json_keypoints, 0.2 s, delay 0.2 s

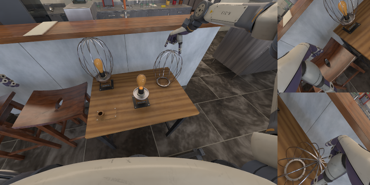R 730 -237 313, 0 -1 -100, 81 59 0, 72, tips 15 -12 123, 15 106 124, 6 44 74, -10 40 66, -22 39 60. L 337 495 336, 0 0 -100, -100 0 0, 96, tips 15 12 123, 21 -106 124, 4 -106 125, -13 -107 122, -28 -104 102. Base. Head -1 51. Camera 126 -2 605, 63 -1 -78, -2 -100 0
{"right": {"points": [729.7, -236.3, 433.0, 692.7, -264.1, 313.1, 767.0, -210.0, 312.9], "thumb": [14.6, -12.3, 122.7], "index": [15.1, 105.7, 123.7], "middle": [6.1, 43.5, 74.2], "ring": [-9.9, 39.9, 66.2], "little": [-21.6, 38.6, 59.8]}, "left": {"points": [337.5, 494.6, 456.5, 279.5, 494.6, 336.4, 395.5, 494.5, 336.5], "thumb": [15.0, 12.0, 123.1], "index": [21.1, -105.6, 124.2], "middle": [4.0, -106.2, 125.3], "ring": [-12.6, -106.9, 121.5], "little": [-28.2, -104.4, 102.2]}, "base": [0.0, 0.0, 0.000], "head": [-0.022, 0.891]}

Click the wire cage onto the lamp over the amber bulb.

{"right": {"points": [729.1, -238.1, 401.2, 692.1, -265.8, 281.3, 766.3, -211.7, 281.1], "thumb": [14.6, -12.4, 122.6], "index": [15.0, 105.8, 123.7], "middle": [5.8, 43.2, 74.1], "ring": [-10.0, 39.5, 66.8], "little": [-21.2, 38.4, 60.3]}, "left": {"points": [337.6, 494.5, 456.5, 279.6, 494.5, 336.4, 395.6, 494.5, 336.5]}, "base": [0.0, 0.2, 0.000]}
